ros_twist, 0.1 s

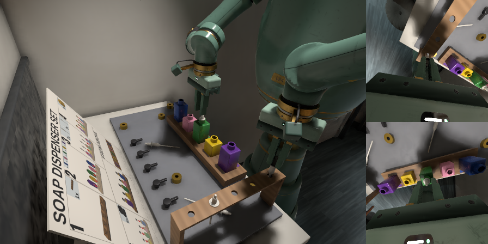R 345 -110 171, 0 0 -100, -2 -100 0, 23. L 325 173 178, 0 0 -100, 34 -94 0, 8. Base. Camera 687 368 493, -42 -73 -54, -88 48 4

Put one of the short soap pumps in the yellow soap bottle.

right_twist: {linear: {x: 0.149, y: -0.073, z: -0.007}, angular: {x: 0.00, y: -0.01, z: -0.36}}
right_gripper: {position: 0.023}
left_twist: {linear: {x: -0.002, y: -0.010, z: 0.138}, angular: {x: 0.00, y: 0.00, z: 0.00}}
left_gripper: {position: 0.000}
cmd_vel: {linear: {x: 0.000, y: 0.000}, angular: {z: 0.00}}
